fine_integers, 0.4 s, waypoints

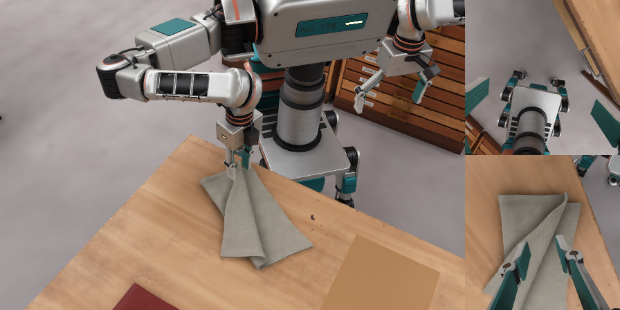R 471 -349 95, 0 1 -100, -50 87 1, 40. L 472 28 231, 0 0 -100, 0 -100 0, 144. Camera 1222 -549 1009, -65 16 -74, 23 97 0
47103,-34856,9470,-8046,30367,117,4023,47208,2783,23083,31409,43,-5,14400

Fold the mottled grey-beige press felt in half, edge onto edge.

61740,-42717,8951,-6731,30665,-39,4022,47221,2754,23078,31402,34,-9,14400
